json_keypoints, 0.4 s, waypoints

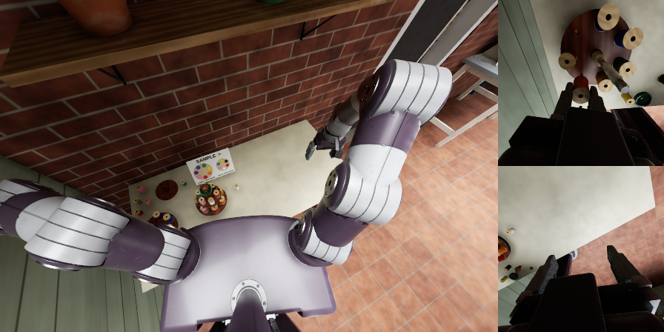R 385 -339 1132, 0 0 -100, 0 -100 0, 94. L 158 434 925, 0 0 -100, 5 -100 0, 31. Base. Camera 8 -6 1733, 51 -5 -86, -10 -100 0
{"right": {"points": [385.3, -339.4, 1251.9, 385.1, -282.4, 1131.9, 385.2, -396.4, 1131.9]}, "left": {"points": [158.3, 433.9, 1044.8, 159.7, 408.8, 924.8, 157.0, 459.3, 924.9]}, "base": [0.0, 0.0, 0.000]}

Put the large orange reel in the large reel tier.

{"right": {"points": [385.5, -338.8, 1251.9, 385.3, -281.9, 1131.9, 385.3, -395.9, 1132.0]}, "left": {"points": [159.5, 432.5, 1028.2, 160.8, 412.2, 908.2, 158.6, 453.5, 908.3]}, "base": [0.3, 0.0, 0.000]}
